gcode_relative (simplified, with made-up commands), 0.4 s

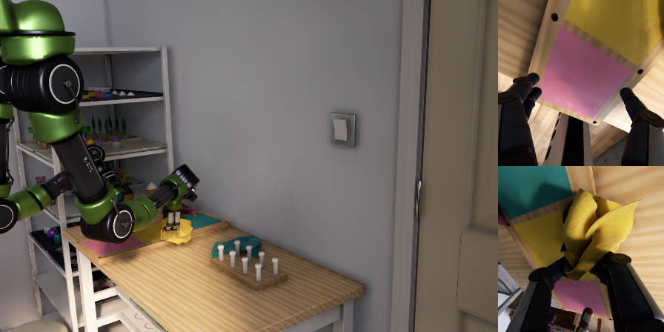R 527 136 834, -1 31 -95, -14 -94 -31, 0, tips 0 -9 146, 12 3 144, -12 2 145. L 369 213 852, 0 0 -100, 43 -90 0, 120, tips 0 69 146, 12 -68 147, -12 -68 147. Base. Camera -204 -1303 1383, 59 78 -21, 80 -60 -3

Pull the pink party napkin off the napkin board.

T2 G91 G1 X-11.0 Y-14.3 Z-24.6 A0.2 B-0.1 C-1.9 S120.3
